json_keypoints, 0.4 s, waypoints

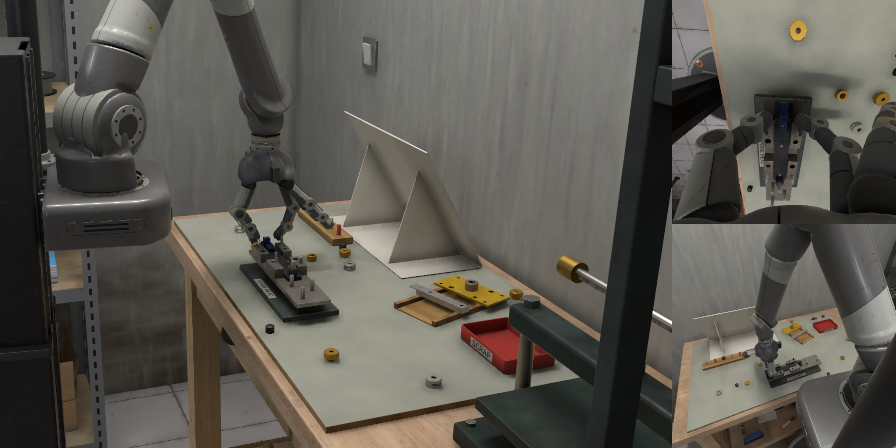R 379 234 98, 1 0 -100, 99 13 1, 29, tips 0 -28 176, 30 123 159, 0 25 178, -30 124 157. Base. Camera 55 -1498 707, 25 91 -32, 97 -25 3
{"arm": {"points": [377.6, 233.4, 217.9, 354.7, 230.7, 97.6, 403.4, 237.3, 98.2], "thumb": [0.0, -27.5, 175.7], "index": [30.3, 123.0, 158.6], "middle": [0.0, 24.9, 178.1], "ring": [-30.3, 124.0, 157.5]}, "base": [0.0, 0.0, 0.000]}

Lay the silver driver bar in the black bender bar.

{"arm": {"points": [393.3, 218.8, 255.6, 371.4, 216.3, 135.1, 420.5, 223.6, 136.2], "thumb": [0.0, -27.2, 175.6], "index": [30.3, 125.3, 156.3], "middle": [0.0, 25.3, 178.2], "ring": [-30.3, 124.3, 157.2]}}
